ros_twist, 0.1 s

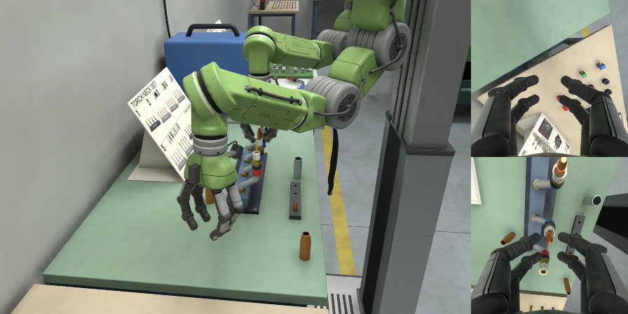R 313 40 187, 0 0 -100, -99 -17 0, 26, tips 18 -21 146, 18 21 147, -18 21 146, -18 -21 146. L 370 486 201, 4 7 -100, -86 50 0, 34, tips 18 25 147, 18 -25 146, -18 -25 146, -18 25 146. Base. Camera 230 1089 652, 13 -88 -45, -99 -13 -3

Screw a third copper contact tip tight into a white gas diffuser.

right_twist: {linear: {x: -0.022, y: -0.012, z: -0.012}, angular: {x: 0.01, y: 0.00, z: 1.30}}
right_gripper: {position: 0.026}
right_thumb: {thumb_x: 0.000, thumb_y: 0.000, thumb_z: 0.000}
right_index: {index_x: 0.000, index_y: 0.000, index_z: 0.000}
right_middle: {middle_x: 0.000, middle_y: 0.000, middle_z: 0.000}
right_ring: {ring_x: 0.000, ring_y: 0.000, ring_z: 0.000}
left_twist: {linear: {x: 0.000, y: 0.000, z: 0.000}, angular: {x: 0.00, y: 0.00, z: 0.00}}
left_gripper: {position: 0.034}
left_thumb: {thumb_x: 0.000, thumb_y: 0.000, thumb_z: 0.000}
left_index: {index_x: 0.000, index_y: 0.000, index_z: 0.000}
left_middle: {middle_x: 0.000, middle_y: 0.000, middle_z: 0.000}
left_ring: {ring_x: 0.000, ring_y: 0.000, ring_z: 0.000}
cmd_vel: {linear: {x: 0.000, y: 0.000}, angular: {z: 0.00}}
